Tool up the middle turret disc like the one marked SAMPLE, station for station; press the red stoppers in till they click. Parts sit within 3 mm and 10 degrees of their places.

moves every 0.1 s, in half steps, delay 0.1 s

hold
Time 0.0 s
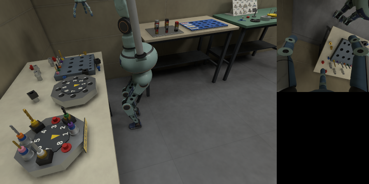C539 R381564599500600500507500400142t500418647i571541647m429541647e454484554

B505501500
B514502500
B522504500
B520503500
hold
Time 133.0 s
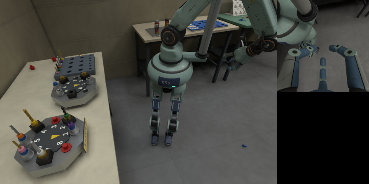C539 R630612448479575562588543478040t500472647i524514647m476514646e591501440

B501528566
B501526560
B500524556
B500522553
B501519547
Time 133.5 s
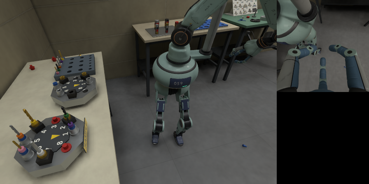C539 R649612467465575555591543500040t500472647i524514647m476514646e613501449

B501517541
B501515535
B501513529
B501510523
B500507518
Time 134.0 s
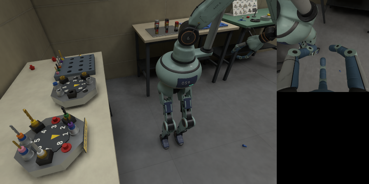C539 R658612480457575549589543513040t500472647i524514647m476514646e625501457

B500505511
B500502505
hold
hold
hold
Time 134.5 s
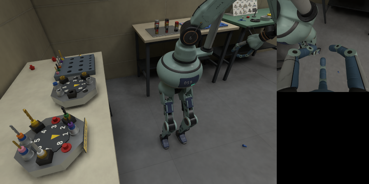C539 R660612484455575548589543517040t500472647i524514647m476514646e628501459

hold
hold
B501500502
B504499508
B507498514
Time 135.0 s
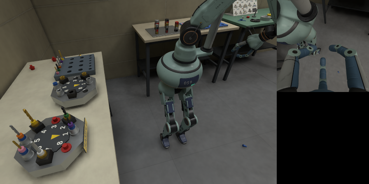C539 R660612484455575548589542517040t500472647i524514647m476514646e628501459

B510497521
B513496527
B515496533
B518495539
B521495546
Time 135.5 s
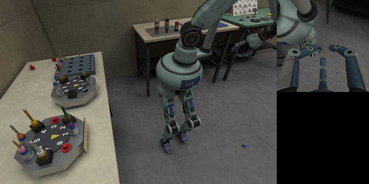C539 R658612485451575544587542524040t500472647i524514647m476514646e629501458

B524494551
B527494556
B528493560
B530493564
B532493568
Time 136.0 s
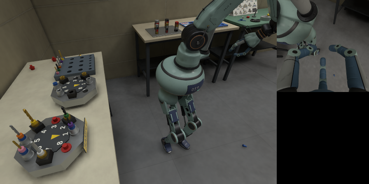C539 R656612487443575533581543541040t500472647i524514647m476514646e632501455

B534492572
B535492575
B537492578
B538492580
B539492582
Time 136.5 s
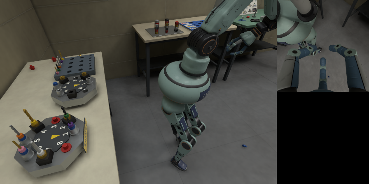C539 R651612490436575516566542562040t500472647i524514647m476514646e637501453

B539491584
B540491586
B540491585
B540492584
B540492584
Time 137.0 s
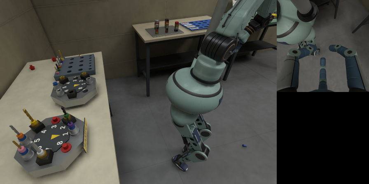C539 R645612491435575496543542579040t500472647i524514647m476514646e644501451

B540492584
B539491582
B537491579
B536492577
B535493574
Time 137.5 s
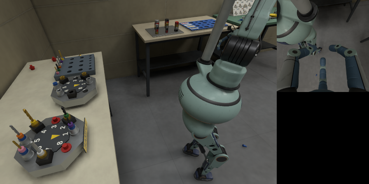C539 R639612490439575476517542589040t500472647i524514647m476514646e650501452

B533493570
B531493566
B528493561
B526493557
B524494551
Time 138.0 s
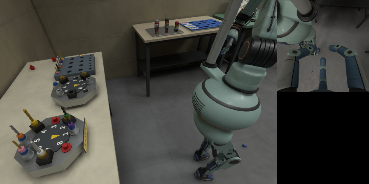C539 R635612488447575461493542590040t500472647i524514647m476514646e655501454

B522494547
B520495542
B516496535
B513497529
B510497522
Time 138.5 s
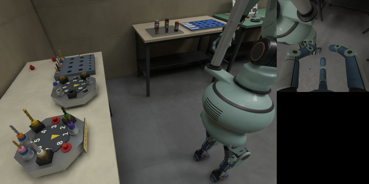C539 R632612486455575452478542588040t500472647i524514647m476514646e658501456

B508497517
B505498510
hold
hold
hold
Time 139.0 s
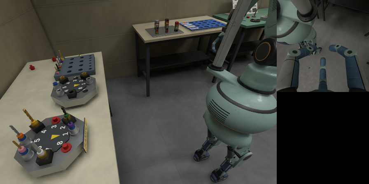C539 R632612486457575450474542587040t500472647i524514647m476514646e659501457

hold
hold
hold
R498506499
R498514499e501516498
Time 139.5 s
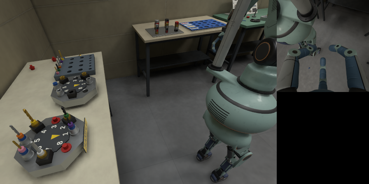C539 R631612486457575450474542587040t500472647i524514647m476514646e659501457

R498522499e503528495
R496530498e503540493
R498536499500500500500e503542495
R502544501e503548499
R501550503e504550502
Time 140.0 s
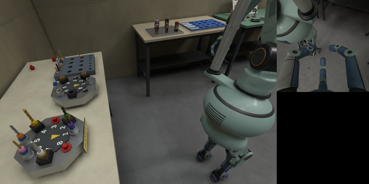C539 R631618485457575450474543587040t500472647i524514647m476514646e659509456

R502548501e502548501
R500544500e503544499
R502542501e503542499
R502540501e503540499
R502538501e503540499
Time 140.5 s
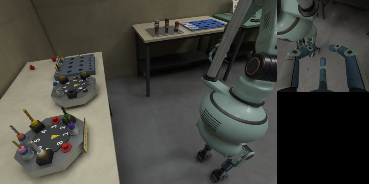C539 R631632486457575450474543587040t500472647i524514647m476514646e660522457

R500540500e503540499
R500542500e502540501
R500542500e504540502
R500540500e504540500
R502542501e504542500
